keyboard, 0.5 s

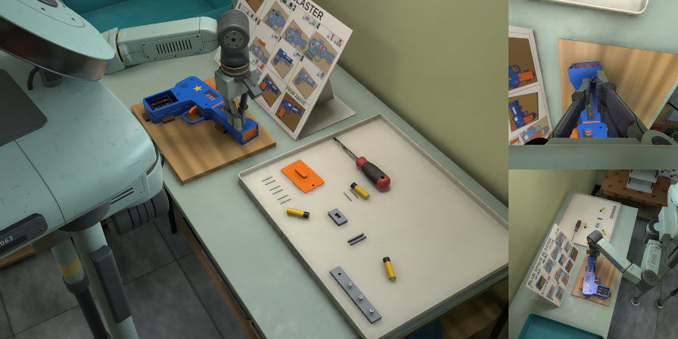R -62 929 1097, 0 100 0, -80 0 -60, 8. Base. Camera 1004, -2 71 71, 100 3 0

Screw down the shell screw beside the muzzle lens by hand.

> d7 e62 x8
